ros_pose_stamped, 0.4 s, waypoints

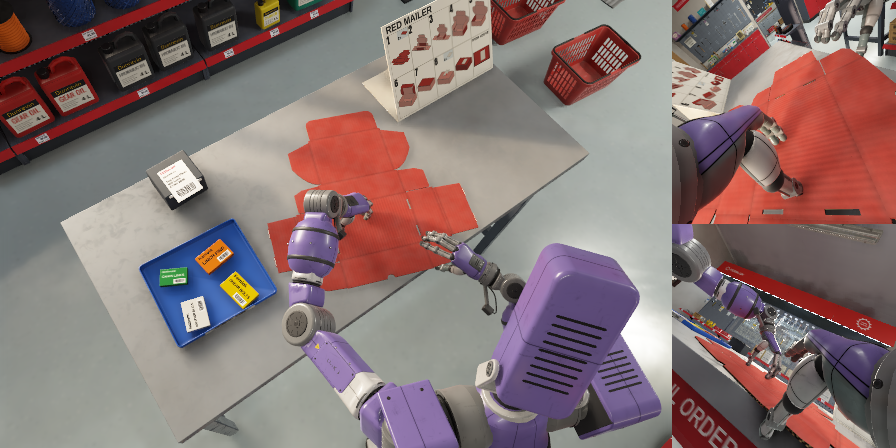R 477 -57 38, 57 59 -57, 40 41 82, 96, tips 15 -12 123, 21 106 124, 4 106 125, -13 107 122. L 628 121 17, 0 0 -100, -36 93 0, 68, tips 16 -5 125, 21 -87 126, 4 -89 125, -12 -90 122. Base. Camera 81 382 1235, 41 -16 -90, -24 -97 6
right_pose: {position: {x: 0.4770, y: -0.0566, z: 0.0380}, orientation: {x: 0.333, y: 0.822, z: 0.428, w: 0.172}}
right_gripper: {position: 0.0960}
right_thumb: {thumb_x: 0.0151, thumb_y: -0.0125, thumb_z: 0.1229}
right_index: {index_x: 0.0211, index_y: 0.1057, index_z: 0.1242}
right_middle: {middle_x: 0.0040, middle_y: 0.1062, middle_z: 0.1253}
right_ring: {ring_x: -0.0125, ring_y: 0.1067, ring_z: 0.1216}
left_pose: {position: {x: 0.6276, y: 0.1212, z: 0.0175}, orientation: {x: 0.180, y: -0.984, z: 0.002, w: 0.000}}
left_gripper: {position: 0.0675}
left_thumb: {thumb_x: 0.0156, thumb_y: -0.0054, thumb_z: 0.1250}
left_index: {index_x: 0.0210, index_y: -0.0869, index_z: 0.1261}
left_middle: {middle_x: 0.0043, middle_y: -0.0890, middle_z: 0.1254}
left_ring: {ring_x: -0.0124, ring_y: -0.0898, ring_z: 0.1216}
base: {forward: 0.0000, left: 0.0000, turn_left: 0.000}

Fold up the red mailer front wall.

right_pose: {position: {x: 0.4779, y: -0.0555, z: 0.0481}, orientation: {x: 0.333, y: 0.823, z: 0.428, w: 0.172}}
right_thumb: {thumb_x: 0.0149, thumb_y: -0.0119, thumb_z: 0.1231}
right_ring: {ring_x: -0.0126, ring_y: 0.1067, ring_z: 0.1216}
left_pose: {position: {x: 0.6270, y: 0.1224, z: 0.0106}, orientation: {x: 0.182, y: -0.983, z: -0.003, w: 0.003}}
left_gripper: {position: 0.0587}
left_thumb: {thumb_x: 0.0155, thumb_y: -0.0113, thumb_z: 0.1251}
left_index: {index_x: 0.0210, index_y: -0.0848, index_z: 0.1249}
left_middle: {middle_x: 0.0042, middle_y: -0.0874, middle_z: 0.1254}
left_ring: {ring_x: -0.0125, ring_y: -0.0894, ring_z: 0.1216}
base: {forward: 0.0000, left: 0.0002, turn_left: 0.000}
